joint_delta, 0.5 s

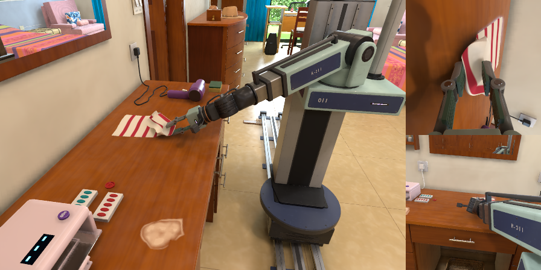R joints 60 72 37 27 -64 -29 -15, 304 -632 29, 1 -88 -47, 2 -47 88, 24. Torso joints 587. Base. Camera 1110 -388 505, -85 -13 -52, -16 99 1

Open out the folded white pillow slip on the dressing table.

R477534478478543459459506 B500500500
